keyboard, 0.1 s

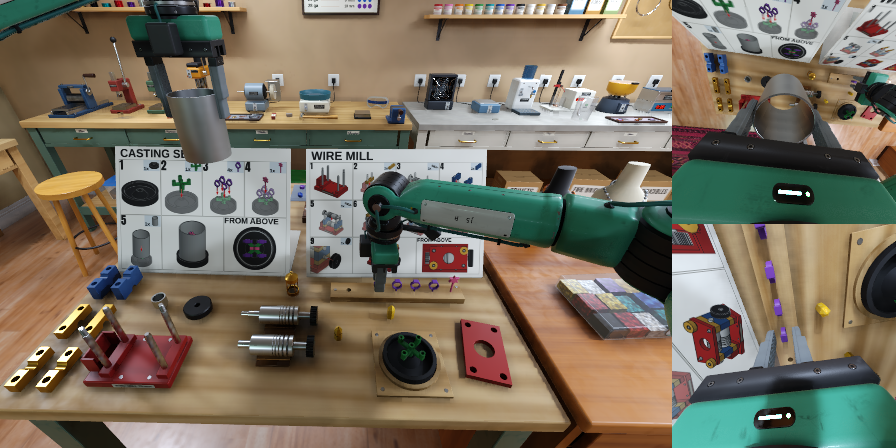R 93 462 471, 1 100 -1, -3 -1 -100, 24. L -219 111 492, 0 100 1, 100 0 -9, 76. Base. Camera 1365, 0 55 83, 100 0 0

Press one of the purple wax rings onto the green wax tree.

L> x10
